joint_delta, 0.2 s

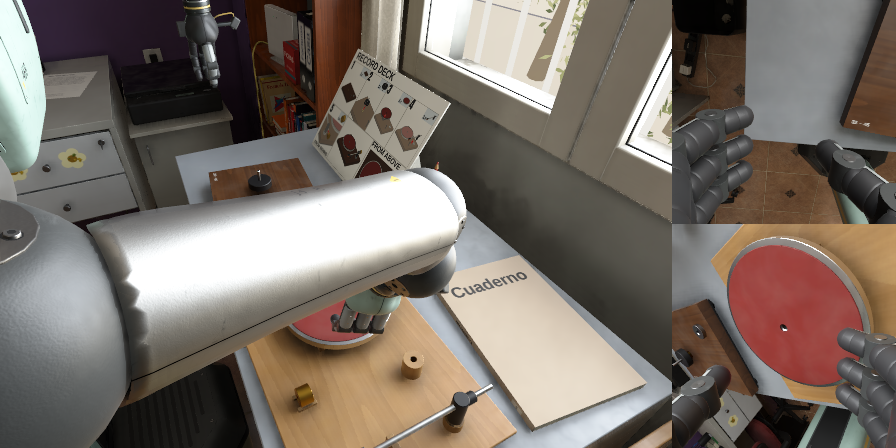R joints 81 76 -100 101 -54 27 -128, 466 -319 128, 4 60 -80, -39 -73 -56, 77, tips 0 -49 145, 23 46 147, 0 47 147, -23 46 147. L joints -27 128 13 121 -56 19 -130, 430 393 238, 0 0 -100, 0 -100 0, 45, tips 0 32 145, 23 -30 147, 0 -30 147, -23 -30 147. Torso joints 727. Base. Camera 259 -687 592, 34 70 -63, 90 -44 0

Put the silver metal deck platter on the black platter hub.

R500523496500506509418499t500500500i500501500m500500500r500500500 L500500500500500500500499t500500500i500500500m500500500r500500500 B500500500
